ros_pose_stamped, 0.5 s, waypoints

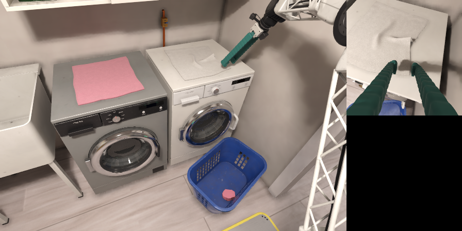R 1058 -326 910, 49 10 -87, 20 -98 0, 54. Camera 151 467 1518, 65 -29 -70, -39 -92 3
pose: {position: {x: 1.0580, y: -0.3258, z: 0.9099}, orientation: {x: -0.961, y: -0.097, z: -0.258, w: 0.025}}
gripper: {position: 0.0542}

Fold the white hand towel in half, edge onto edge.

pose: {position: {x: 1.0621, y: -0.3254, z: 0.8829}, orientation: {x: -0.961, y: -0.100, z: -0.256, w: 0.026}}
